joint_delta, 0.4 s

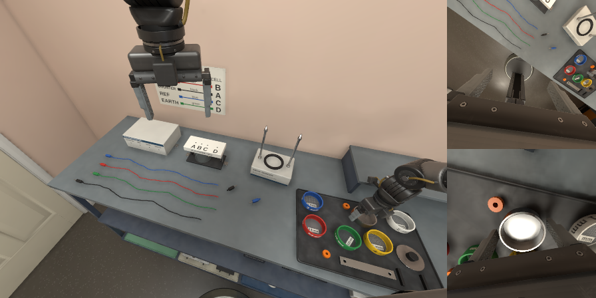R joints 78 70 -123 81 -46 3 98, 389 -606 32, 0 1 -100, 9 -100 -1, 94. L joints 157 -1 -138 102 -27 57 -163, 454 59 529, 0 0 -100, 0 -100 0, 110. Torso joints 924. Base. Camera 131 -8 741, 69 -6 -72, -9 -100 0

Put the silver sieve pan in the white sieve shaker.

R500501500499500501498479 L499499500499500500500500 B500500500
